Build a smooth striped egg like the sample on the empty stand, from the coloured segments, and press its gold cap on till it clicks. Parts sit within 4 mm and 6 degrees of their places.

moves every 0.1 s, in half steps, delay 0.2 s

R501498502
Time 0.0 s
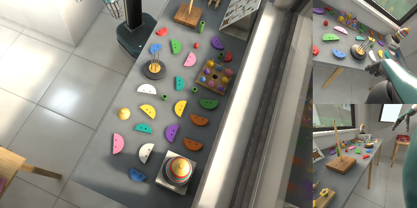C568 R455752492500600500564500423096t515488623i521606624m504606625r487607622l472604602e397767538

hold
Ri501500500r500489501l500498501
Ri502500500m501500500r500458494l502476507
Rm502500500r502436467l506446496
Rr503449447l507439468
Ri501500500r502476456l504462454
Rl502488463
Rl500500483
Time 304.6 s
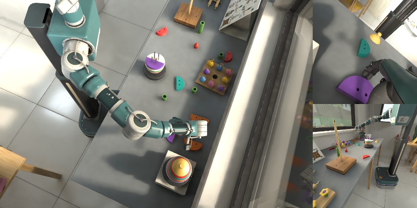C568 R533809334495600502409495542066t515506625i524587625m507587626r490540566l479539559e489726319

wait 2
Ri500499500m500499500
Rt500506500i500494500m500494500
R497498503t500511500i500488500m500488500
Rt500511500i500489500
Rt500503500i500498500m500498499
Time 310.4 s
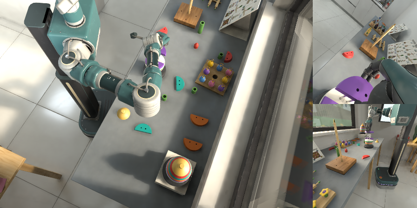C568 R514763436503600506539494592047t515515624i523577625m506578625r490543556l478542551e500695332

hold
R497500503
R497502503
R497504503502502499500
hold
R496504502
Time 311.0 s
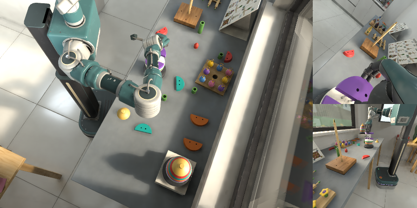C568 R514765437503600506539494592047t515515624i523577625m506578625r490543556l478542551e500696332

hold
R497504503
R499504503
R499504503
R498502501
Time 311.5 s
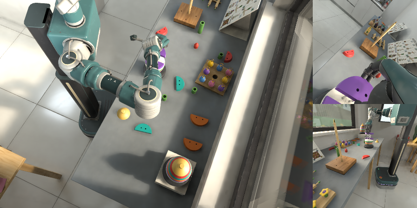C568 R514766437503600507540493592047t515515624i523577625m506578625r490543556l478542551e500697332

R498502501
R498504501
R497504503
R497502503
R497502503
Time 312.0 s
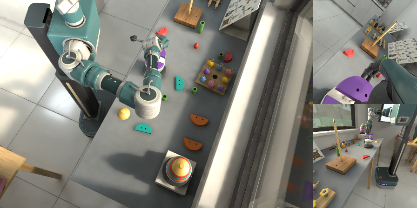C568 R514767437503600507540493592047t515515624i523577625m506578625r490543556l478542551e500698332

R499504503
R499504503
R496504502
R496506502
R497506503
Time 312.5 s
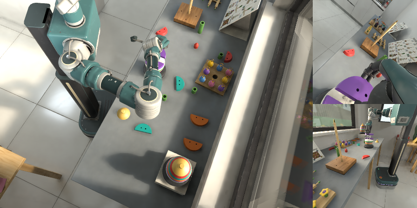C568 R514768437503600507540493592047t515515624i523577625m506577625r490543556l478542551e500699332

R499506503
R499506503
R499508503502500499500
R498508501
R498508501504500498500
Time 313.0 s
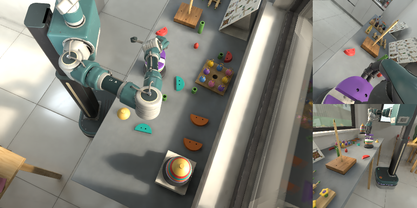C568 R514770437503600507540493592047t515515624i523577625m506577625r490543556l478542551e501700332

R496508502504500498500
R496508502504500498500
R498506501503500497500
R497506499505502498500
R496508500505502498500e494514492
